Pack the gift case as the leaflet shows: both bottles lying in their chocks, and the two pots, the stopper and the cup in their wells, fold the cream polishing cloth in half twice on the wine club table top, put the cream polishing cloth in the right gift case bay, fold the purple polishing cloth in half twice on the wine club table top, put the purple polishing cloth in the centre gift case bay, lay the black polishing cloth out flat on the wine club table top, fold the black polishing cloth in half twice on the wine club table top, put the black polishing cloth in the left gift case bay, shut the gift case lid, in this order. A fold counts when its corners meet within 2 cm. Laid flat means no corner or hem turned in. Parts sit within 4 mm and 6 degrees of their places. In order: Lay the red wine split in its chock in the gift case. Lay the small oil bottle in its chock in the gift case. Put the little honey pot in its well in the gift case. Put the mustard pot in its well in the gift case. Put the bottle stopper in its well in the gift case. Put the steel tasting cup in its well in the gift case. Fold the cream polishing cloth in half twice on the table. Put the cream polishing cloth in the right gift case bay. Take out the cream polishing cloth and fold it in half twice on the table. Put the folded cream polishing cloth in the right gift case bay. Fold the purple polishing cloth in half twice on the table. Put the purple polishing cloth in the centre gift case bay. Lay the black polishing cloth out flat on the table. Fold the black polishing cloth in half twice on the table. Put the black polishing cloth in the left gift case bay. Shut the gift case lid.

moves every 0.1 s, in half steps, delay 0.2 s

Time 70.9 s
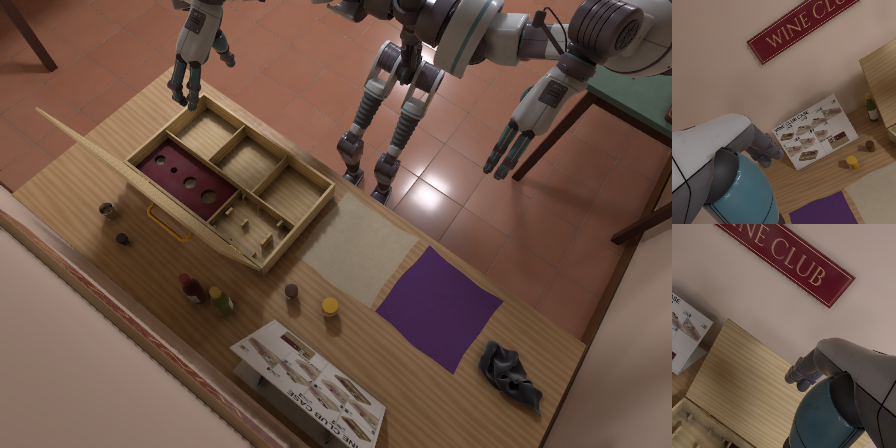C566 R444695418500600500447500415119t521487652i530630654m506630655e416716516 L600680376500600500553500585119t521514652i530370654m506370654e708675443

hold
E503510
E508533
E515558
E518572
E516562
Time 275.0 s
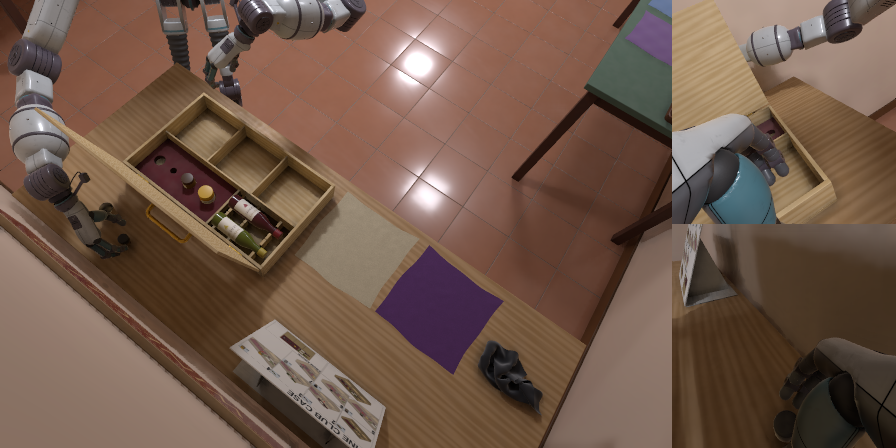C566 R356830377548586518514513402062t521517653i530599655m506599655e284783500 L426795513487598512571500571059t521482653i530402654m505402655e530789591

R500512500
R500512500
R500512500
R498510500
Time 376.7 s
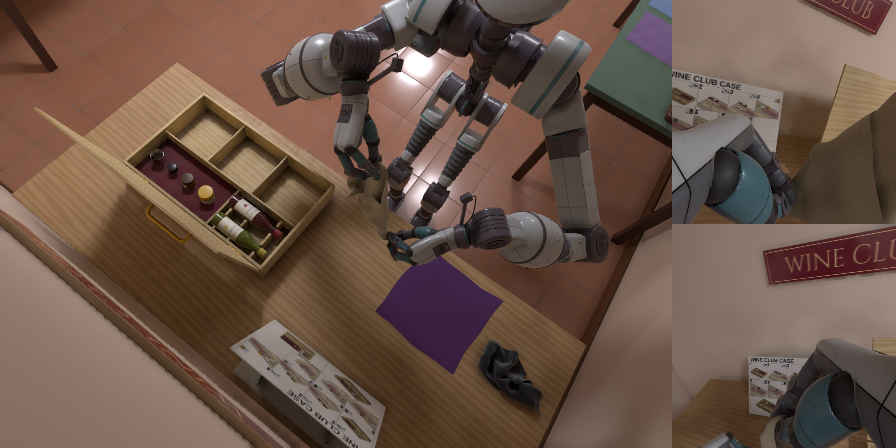C566 R536709374552576462440500420000t521550653i530564655m506561652e481758475 L558769358439564547560499580000t516447651i530443653m507438654e707792368

hold
hold
Lt508477489i499514493m500506495
Lt506499498i500492501m499490501
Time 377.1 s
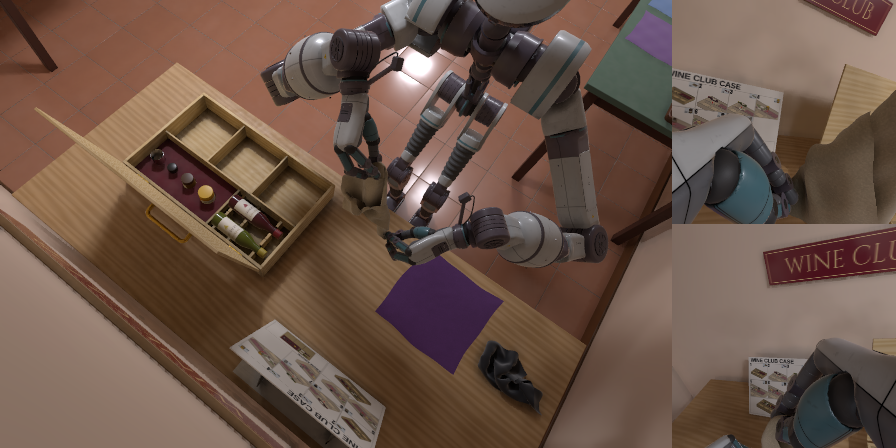C566 R536709374552576462440500420000t521550653i530564655m506561652e481758475 L558770359439564546560500580000t516447651i530443653m507438654e707792369

Lt505522502i501474502m499478500
Lt505530504i501473502m499474501
Lt503526503i500480501m499481500
Lt501512501i500487500m499490500
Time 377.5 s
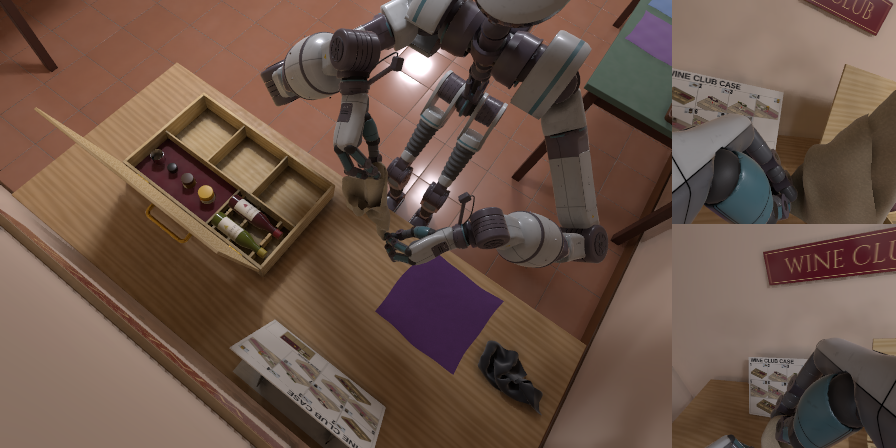C566 R536709374552576462440500420000t521550653i530564655m506561652e481758475 L558769359439564546560500580000t518450650i530435654m507429654e707792369

hold
hold
hold
hold
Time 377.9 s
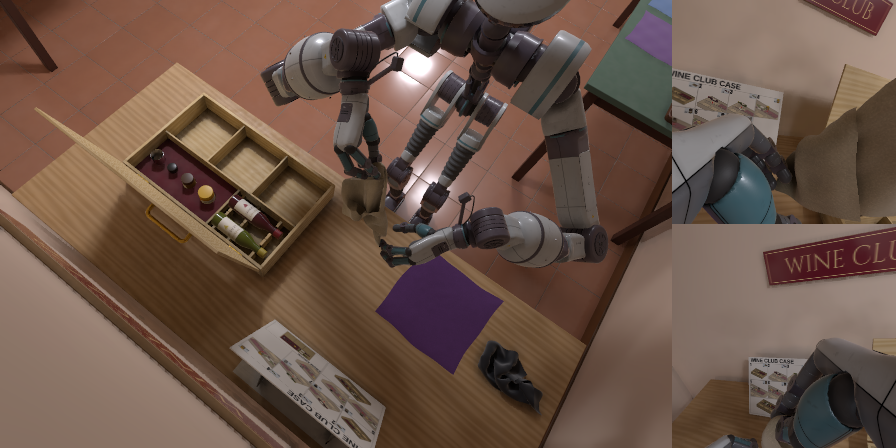C566 R536709374552576462440500420000t521550653i530564655m506561652e481758475 L558769359439564546560500580044t521475654i530412655m505409655e707792369

Lm501500500
Li499499500
hold
Li500499500
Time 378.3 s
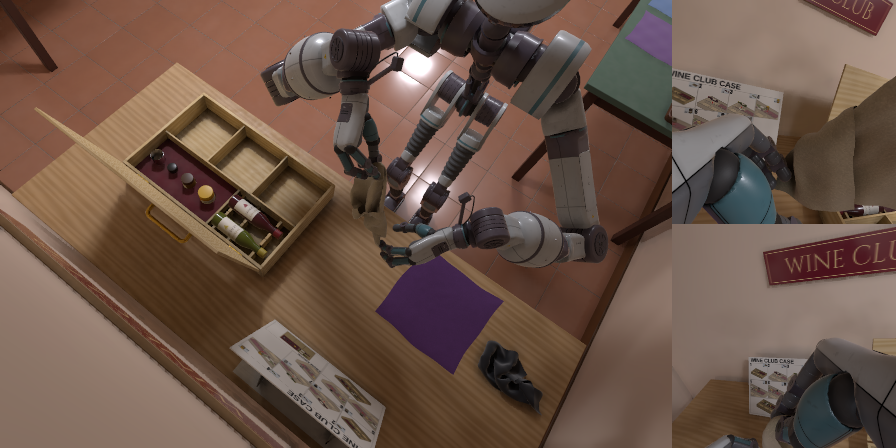C566 R536709374552576462440500420000t521550653i530564655m506561652e481758475 L558769359439564546560500580045t522475654i530410655m506409655e707792369

hold
hold
Lm499500500
L505502496502500503500
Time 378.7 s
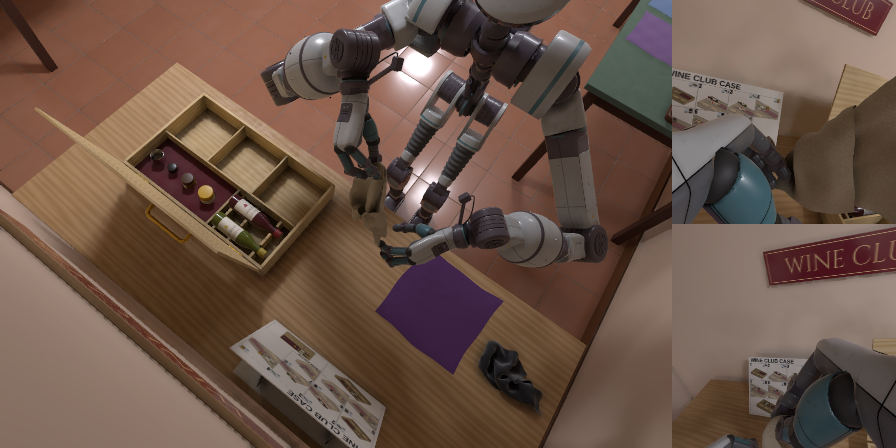C566 R536709374552576462440500420000t521550653i530564655m506561652e481758475 L558769359439564546560500580045t522475654i530410655m506409655e707792369

L512508493505498506500
L523514488508496511500
R503500500 L531518482509496516500
L536522478511496519500
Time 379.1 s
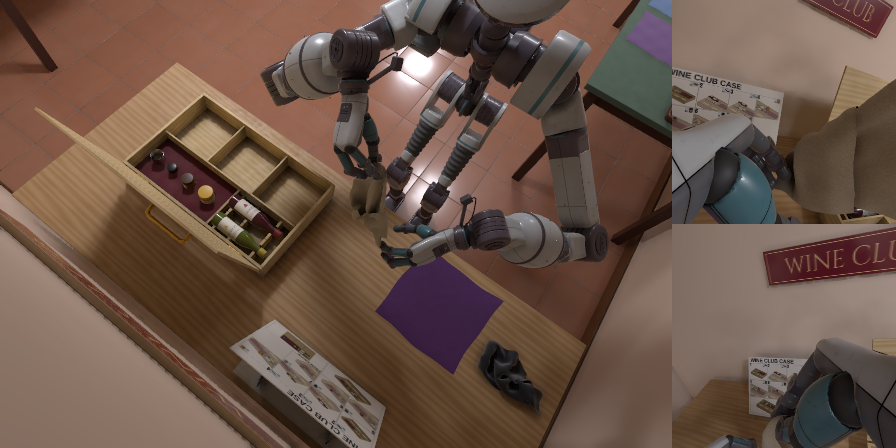C566 R536709374552576462440500420000t521550653i530564655m506561652e481758475 L559770358437562547560500580046t522475654i530410655m506409655e709793370

L537522480513496518500
L537522480513494518500m501501500
L535524480513494518500
L533526481513494518500
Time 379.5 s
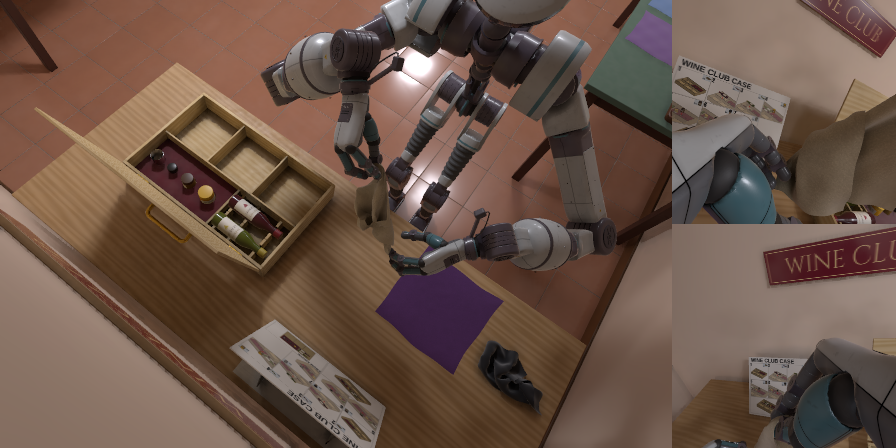C566 R536709374552576462440500420000t521550653i530564655m506561652e481758475 L565774354429551549558500582046t522475654i530410655m505409655e720796377

L534524482513496518500m500501499
L533522484512496516500i499499500
L524518485508496511500i499498500
L513512491505498506500
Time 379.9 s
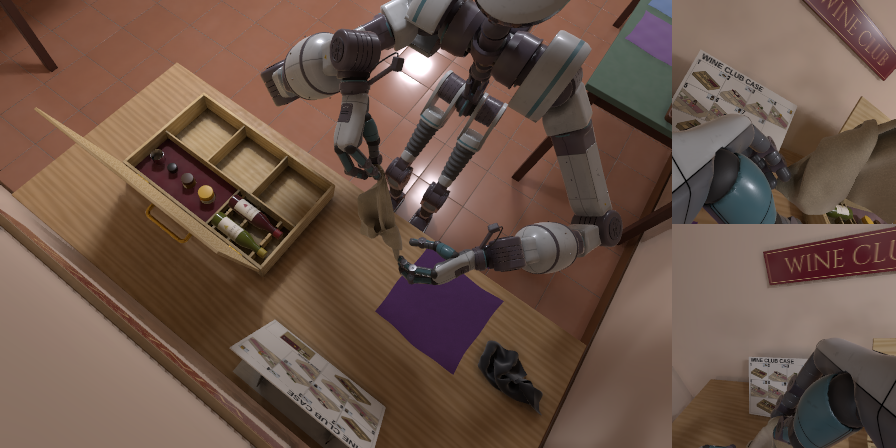C566 R536709374552576462440500420000t521550653i530564655m506561652e481758475 L572777350422537550554500584045t522475654i530410655m506408655e728800386

Lm499502500
Li500497500m499503499
Li500496500
L502502499m499503499
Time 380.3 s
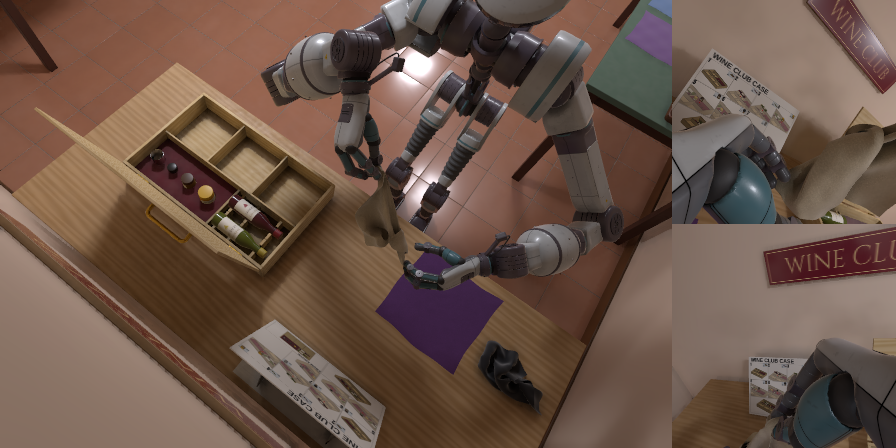C566 R536709374552577462440500420000t521550653i530564655m506561652e481758475 L575779348419530551553501585045t522475654i529411654m506408654e731802390

hold
Li500495501
hold
Li501495501
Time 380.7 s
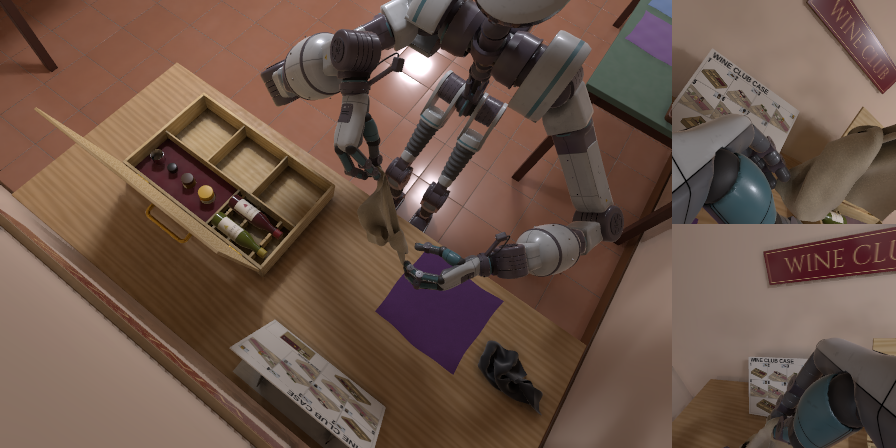C566 R536709374552577462440500420000t521550653i530564655m506561652e481758475 L575779348419530551553501585045t522475654i529411654m506409654e732802390

hold
Li501495501m499504500
hold
Lm500504499
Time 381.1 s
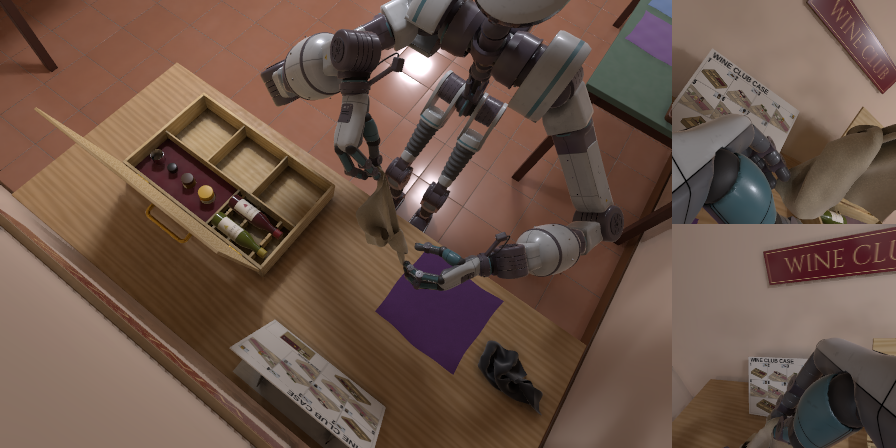C566 R536709374552577462440500420000t521550653i530564655m506561652e481758475 L575779348419530551553501585046t522475654i530410654m506408654e732802390

hold
hold
hold
hold
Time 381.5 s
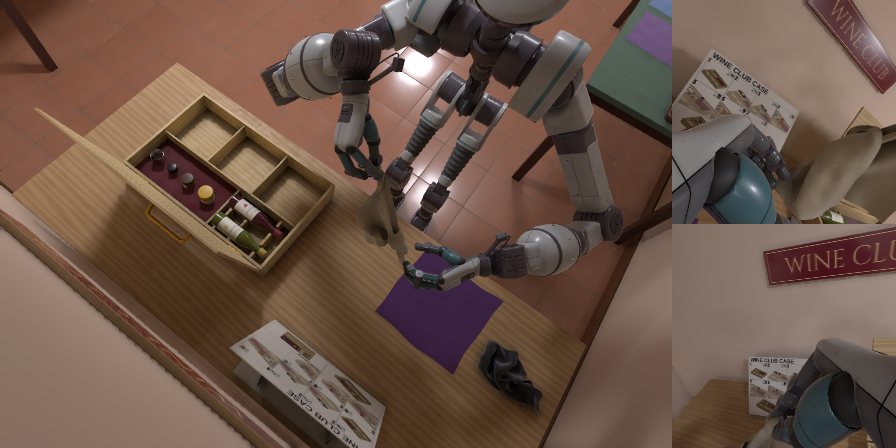C566 R536709374552577462440500420000t521550653i530564655m506561652e481758475 L575779348419530551553501585046t522475654i530409655m506409655e732802390

hold
hold
Lm499504498
hold
Li500496500
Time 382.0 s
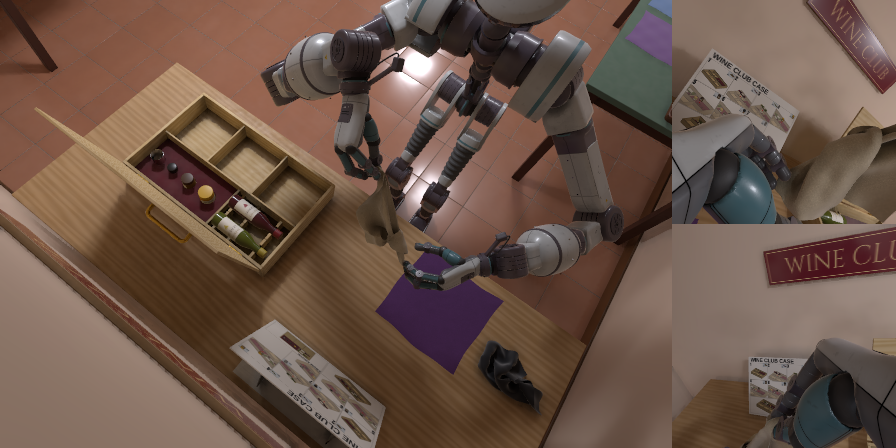C566 R536709374552577462440500420000t521550653i530564655m506561652e481758475 L575779348419530551553501585046t522475654i530409655m506409655e732802390

hold
hold
Li500495501m500503499
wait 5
R498500501e495494506 L499488496502498499500i500495500m500503499
R498502504e496496508 L498474491501496502500t500501499i499494500m500502499
R498506507 L499458486501494502500
R500508507 L500452483501494502500t500501500i500494501m500501500
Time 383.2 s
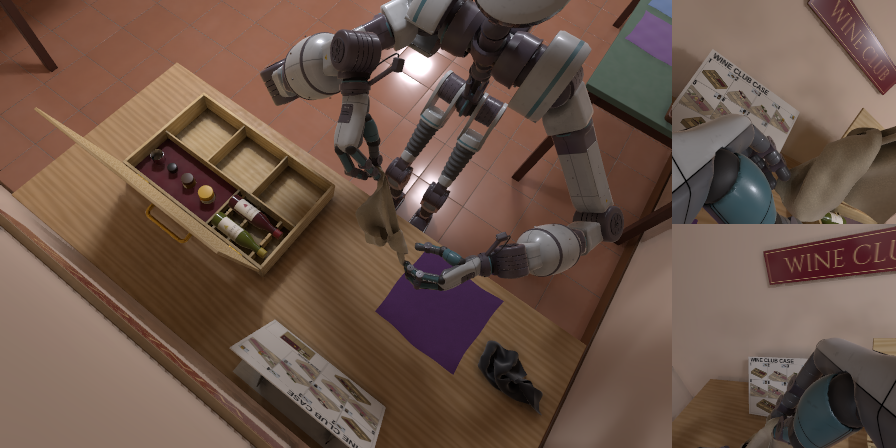C566 R536710374552577462440500420000t521550653i530564655m506561652e481758476 L575778348419530550553500585046t522475654i530409655m506409654e731802390

R500510507 L499446481501494502500t500501500
R502510509 L498444484501494502500t500501500m500499500
R500512507 L498444484502494503500t500501500i500503499m500498500
R500512507 L499442481502492503500t500502500m500497500
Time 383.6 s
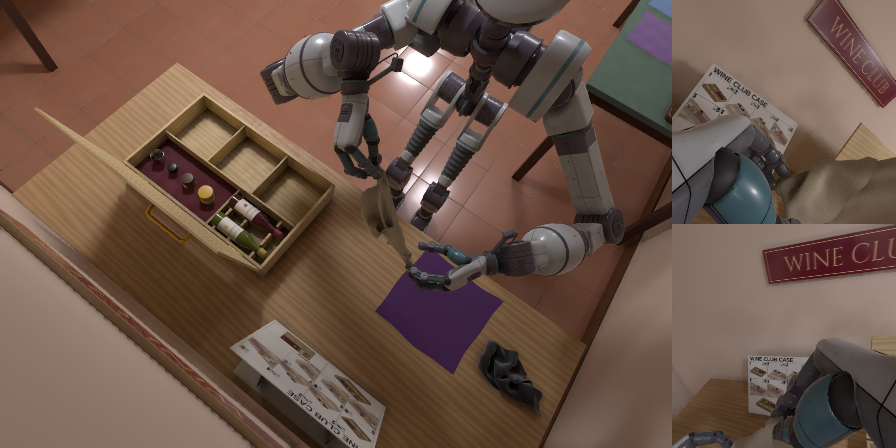C566 R536711376552576461440500420000t521550653i530564655m506561652e480759477 L575768344416528547549501587049t521476653i530403655m506410654e730799387

R500510507 L499444481502492503500t500501500
R500510507 L499444481501494502500t500502500m500497500
R500510507 L499446481501494502500t500501500
R499510508 L499446481501494504500t500501500i500499500
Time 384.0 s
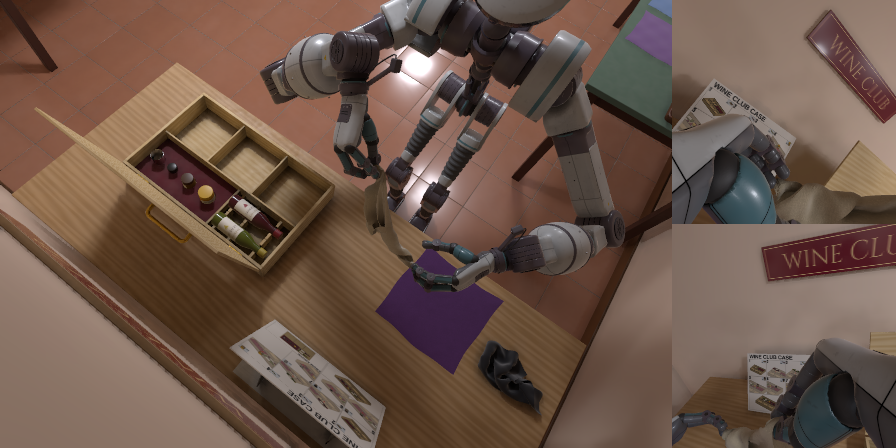C566 R536713377552576461440500420000t521550653i530564655m506561652e480761479 L575756340414526543545500589050t521477653i529406654m506407654e727797383

R499510508 L497446482501494504500t500501500
R500510507 L497444482502494503500m500499500
R500510507 L498442484501492502500t500501500i500499500
R499510508 L500444483501492502500t500502500i500499500m500498500
